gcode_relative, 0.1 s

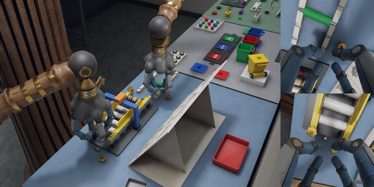R 403 -180 99, 0 0 -100, 90 -44 0, 37, tips 0 -29 179, 28 0 179, 0 28 179, -29 0 179. L 445 190 68, 0 0 -100, 38 92 0, 36, tips 0 28 179, 28 0 179, 0 -28 178, -28 0 179. Base. Camera 917 -655 827, -43 64 -63, 84 54 -3

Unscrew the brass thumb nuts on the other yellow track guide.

T1 G91 G1 X-13.4 Y9.4 Z4.0 A0.1 B0.2 C-11.0 S37.8
T2 G91 G1 X-8.3 Y-7.0 Z3.7 A-0.1 B0.1 C-11.2 S36.3
